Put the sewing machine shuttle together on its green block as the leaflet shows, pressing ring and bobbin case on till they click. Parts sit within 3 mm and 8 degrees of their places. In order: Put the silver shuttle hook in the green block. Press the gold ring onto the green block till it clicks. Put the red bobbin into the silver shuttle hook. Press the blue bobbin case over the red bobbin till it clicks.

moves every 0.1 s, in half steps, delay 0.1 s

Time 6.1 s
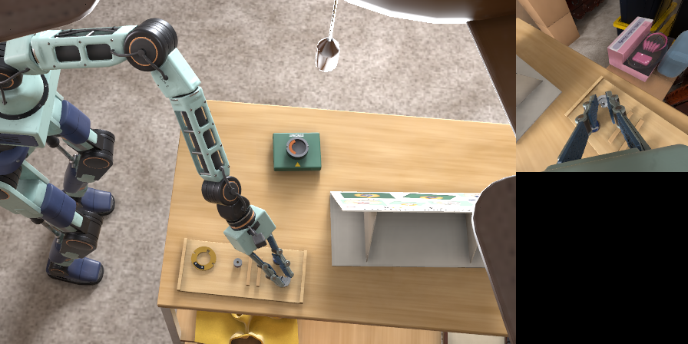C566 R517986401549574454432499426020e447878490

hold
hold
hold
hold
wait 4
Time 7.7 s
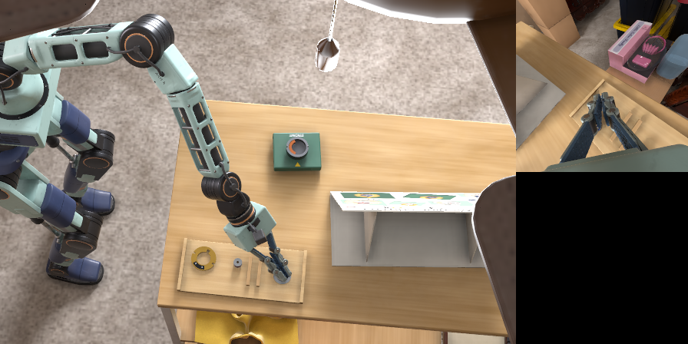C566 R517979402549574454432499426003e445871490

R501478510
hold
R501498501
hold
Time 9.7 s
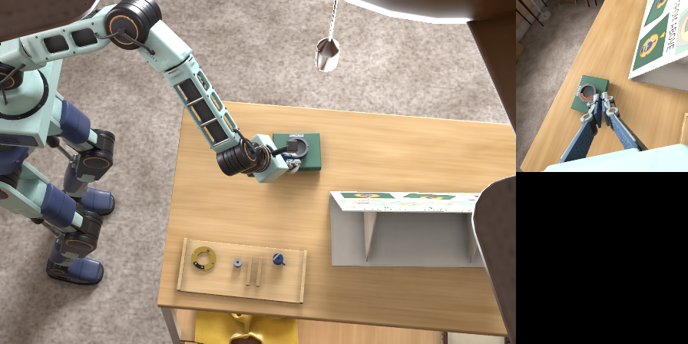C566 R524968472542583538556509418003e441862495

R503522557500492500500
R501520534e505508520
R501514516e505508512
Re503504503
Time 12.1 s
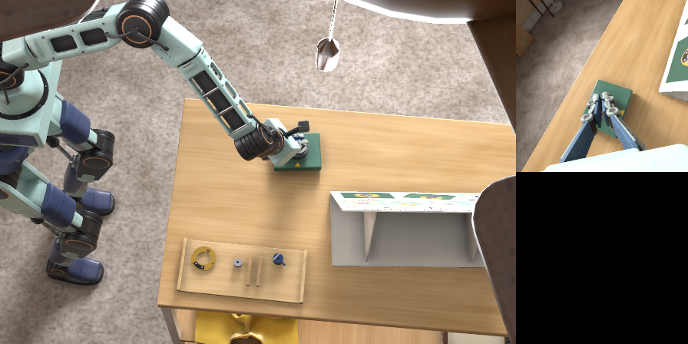C566 R529977483540582540560510420003e444868498

R497504500499500482500
R494504500501500477500
R496502498499500482500
R499502499500500489500
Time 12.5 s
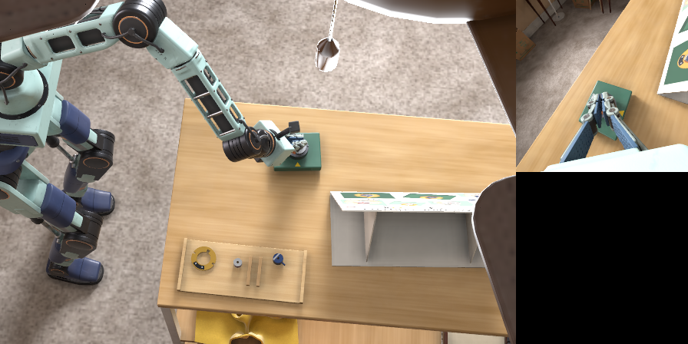C566 R528978483552576540560502420003e442865496

R500500500
hold
hold
R500504500
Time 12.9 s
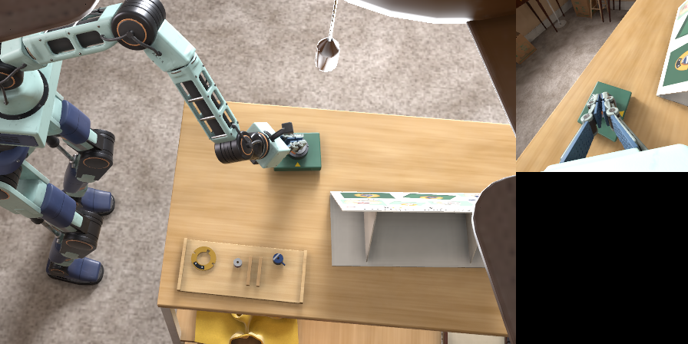C566 R527978483554574541560500420003e442865496

R500506500
R501508499
R503506500
hold
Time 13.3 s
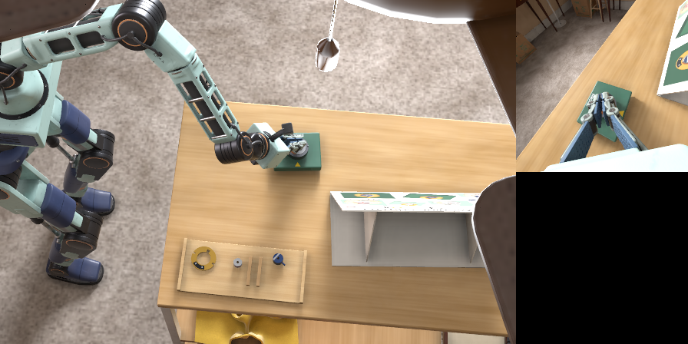C566 R527979483554574541560500420003e443866496

hold
R503504500500500500514
R503504500500500500509
hold
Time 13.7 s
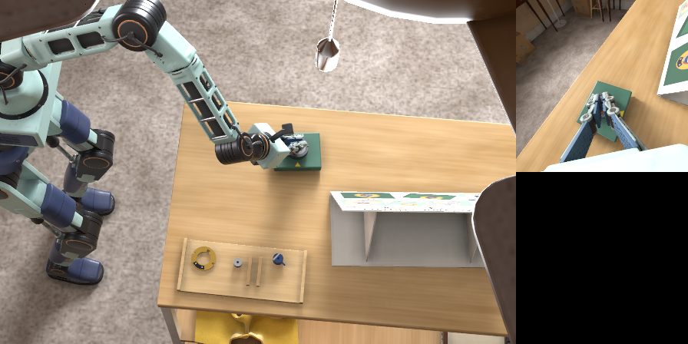C566 R528979483554574541560500420015e443866495

hold
hold
hold
R499486499
R496470496
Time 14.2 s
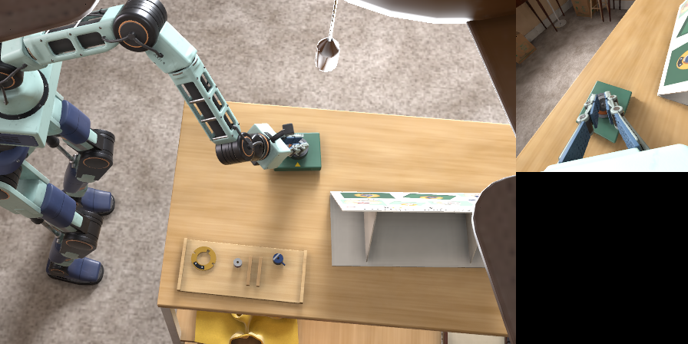C566 R528979483554574541560500420015e442865496

R484454482
R470446462499496501515
R452462436499492501500
R436488418497488503532
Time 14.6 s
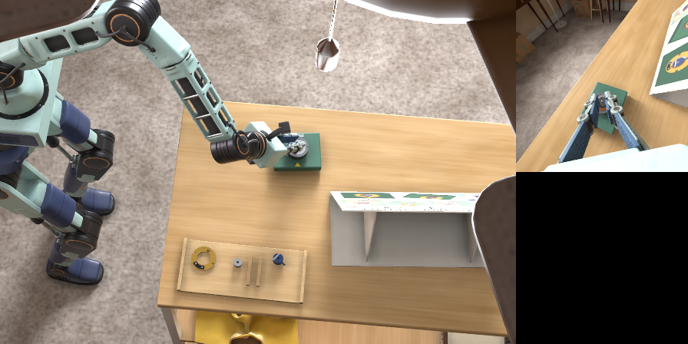C566 R523969477553574541562499421019e438858492

R430502412498486504500
R430506412498484504529
R429506411497484506500e499516449
R429506411496484504530e499518449
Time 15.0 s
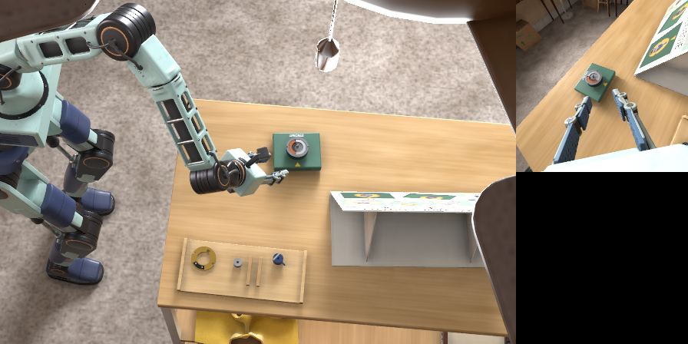C566 R508969458547576545570499428059e437859481

R429506411496484504500
R429506411498486504517
R430506412497486503500
R429506411496484504500
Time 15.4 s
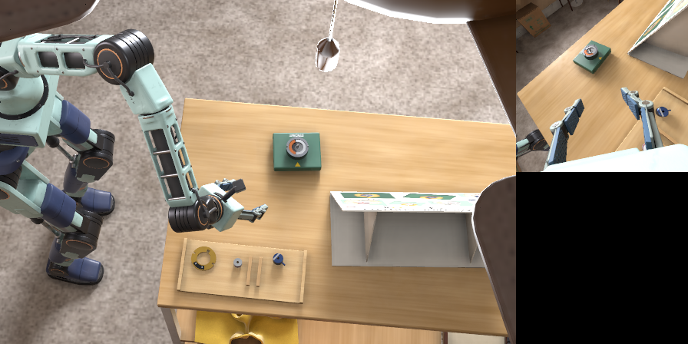C566 R492970438539579548577500437092e436863468

R431504414496486504500
R429506413497488503500
R433512418499492501500
R442520428499496501500
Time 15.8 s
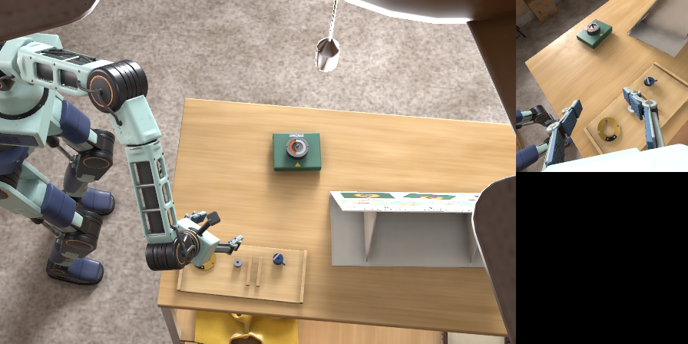C566 R476971419533580549583500445092e432869454

R462532456
R484538482
R497532497e507522496
R501518501
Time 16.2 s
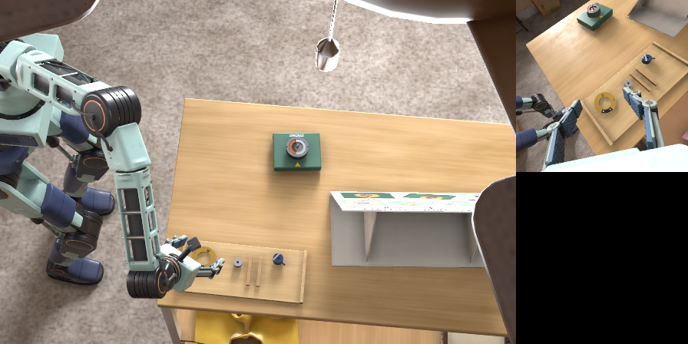C566 R469978410532581550584500446092e431875448

hold
hold
hold
hold
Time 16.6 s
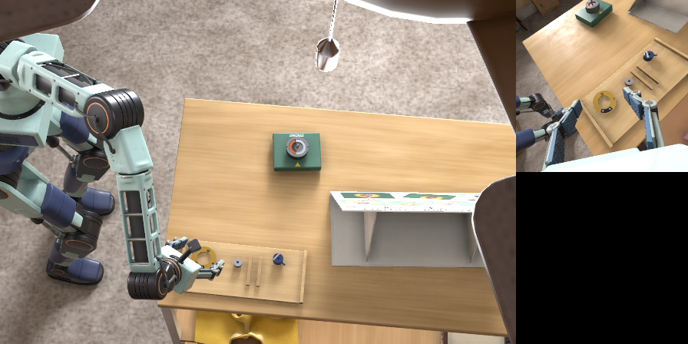C566 R469980411532581549584500446092e431875449

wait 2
R503510503500504500485
R505522506500508500476
R505532509500510500500
R504538507500508500500
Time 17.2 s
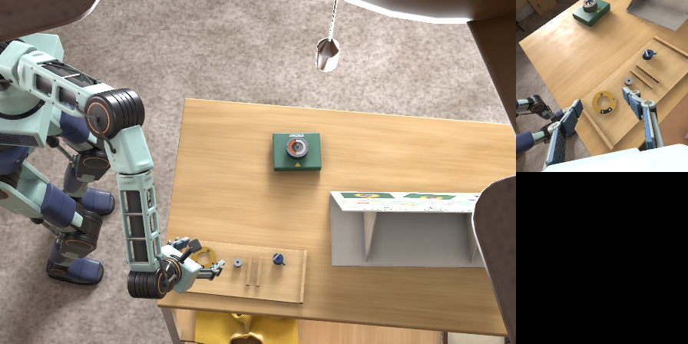C566 R470983412534581548582500442080e432877449

R504530507
R501520504500502500500
hold
hold
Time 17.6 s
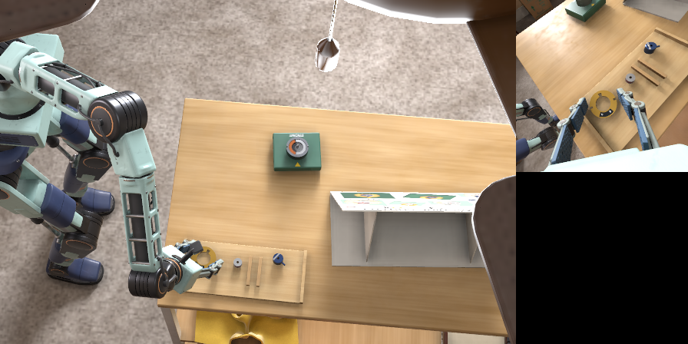C566 R471988413536581547580500440068e433879449

R500502500500500500477
hold
hold
hold
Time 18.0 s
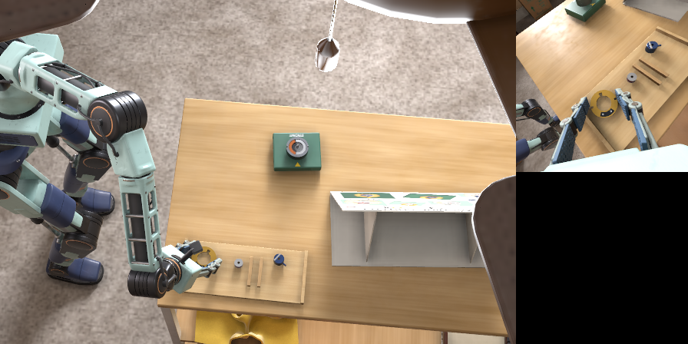C566 R470988413535581547580500440059e433879449

hold
hold
hold
hold
R501492499
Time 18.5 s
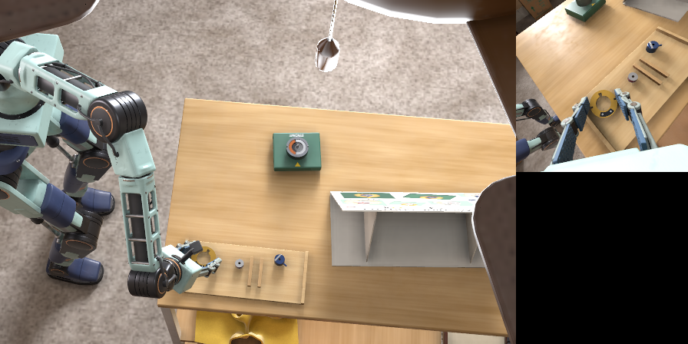C566 R470988413535581547580500440058e433879449

R503480500
R504464504
R505456509
R507462510
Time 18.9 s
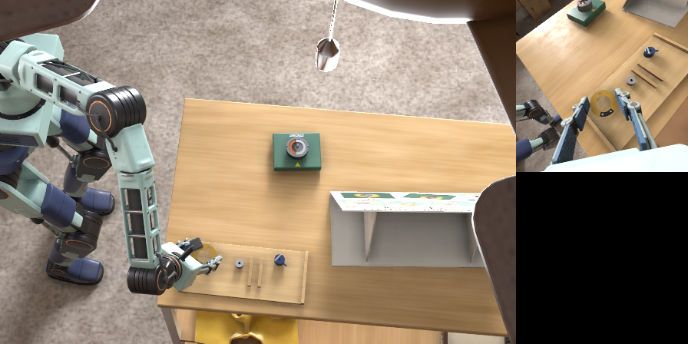C566 R471981414536581547580499440058e432874451

R505478509
R506492503
R503498500
hold
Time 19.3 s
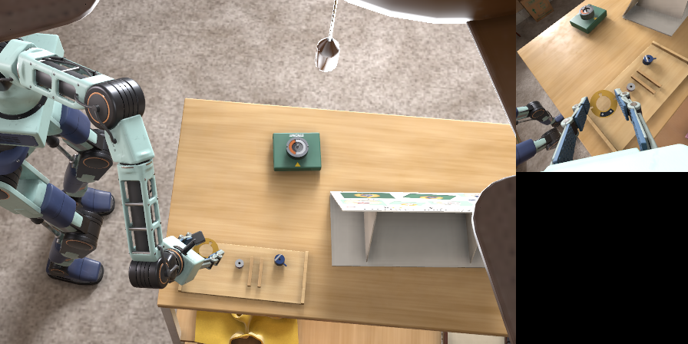C566 R472978415535581547580500440058e432872452

hold
R507494510500502500500
R516488521500506500500
R530478535499522501500
